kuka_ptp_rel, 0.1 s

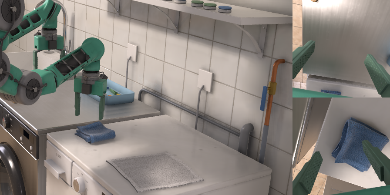R joints -29 -16 63 56 134 129 -58, 417 -9 70, 0 0 -100, 64 -77 0, 82. L joints 14 -35 85 64 119 149 13, 404 334 164, 0 0 -100, 100 -4 0, 104. Torso joints 368. Base. Camera -405 -1518 669, 56 78 -29, 82 -56 7

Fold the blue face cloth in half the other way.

R: PTP_REL {A1 0.12, A2 -0.40, A3 1.29, A4 -1.14, A5 0.47, A6 -0.58, A7 -10.79}
L: GRIP(104.0)
